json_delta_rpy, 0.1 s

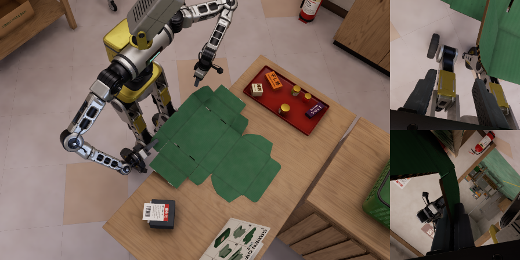R 267 -212 872, 13 99 -8, -54 1 -84, 2. L 245 185 927, -9 -15 -98, 13 -98 14, 48. Base. Camera 787 -715 2448, -23 38 -90, 81 59 5

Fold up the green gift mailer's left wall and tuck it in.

{"right": {"position": {"x": 5.4, "y": -0.5, "z": 9.7}, "rotation": {"roll": 0.2, "pitch": 4.8, "yaw": 0.1}, "grip": 0.00}, "left": {"position": {"x": 1.5, "y": 8.2, "z": 0.7}, "rotation": {"roll": -3.0, "pitch": 0.6, "yaw": 1.6}}}
